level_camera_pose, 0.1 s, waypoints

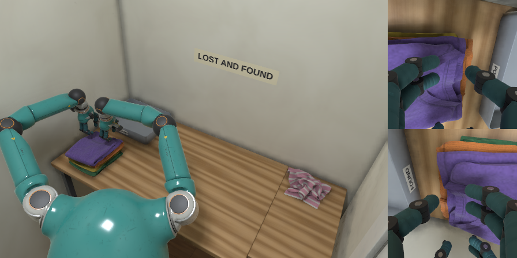R -370 954 1128, -7 94 33, -44 27 -85, 30, tips 0 -24 145, 12 23 147, -12 23 147. L -468 955 1170, 5 96 28, 44 -28 86, 30, tips 0 24 146, 12 -23 146, -12 -23 146. Base. Camera 1885, 2 63 78, 100 -4 0
R408739532493594533456527415030t500500500i500500500m500500500 L383739542505596528544472586030t500500500i500500500m500500500 B500500500

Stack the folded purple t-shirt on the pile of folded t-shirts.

R406744530493594533456527415030m500499500 L382744540504596529544472585030
